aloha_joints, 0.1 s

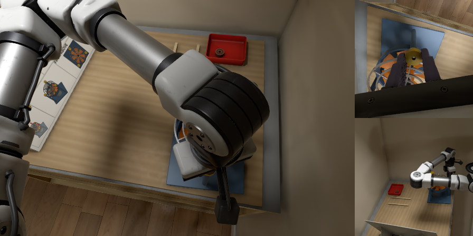R joints -4 93 79 138 80 95 26, 375 -286 188, 1 0 -100, -33 94 0, 26. Torso joints 668. Base. Camera 274 -255 605, 44 7 -90, 2 -100 -6
[-0.074, 1.627, 1.383, 2.414, 1.397, 1.660, 0.453, 0.24, 0.668, 0.000, 0.000, 0.000]

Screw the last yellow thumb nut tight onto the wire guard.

[-0.063, 1.589, 1.367, 2.407, 1.405, 1.696, 1.008, 0.00, 0.668, 0.000, 0.000, 0.000]
